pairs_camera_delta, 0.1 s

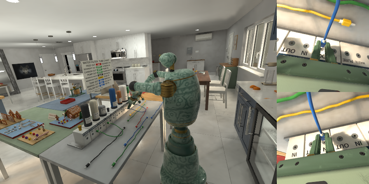R -53 147 1648, -38 81 44, -42 28 -87, 13. L -111 183 1521, -38 81 45, -42 28 -86, 13. Base. Camera 654, -8 -96 -27

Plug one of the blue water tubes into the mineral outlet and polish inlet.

R: position x=-4 y=-2 z=+2 rotation rx=+0.0 ry=+0.5 rz=+0.1 grip=-13 | L: position x=-6 y=-1 z=+1 rotation rx=+0.7 ry=+0.0 rz=-0.2 grip=-13
